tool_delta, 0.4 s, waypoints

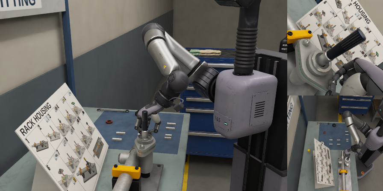R 8 435 905, 0 100 0, -100 0 2, 0, tips 14 29 90, 16 46 91, 6 37 60, -8 34 53. Base. Camera 572, 0 31 95, 100 1 0

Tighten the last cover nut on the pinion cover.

R499497500500500572501t502505498i501496498m499500496r500500497 B500500500
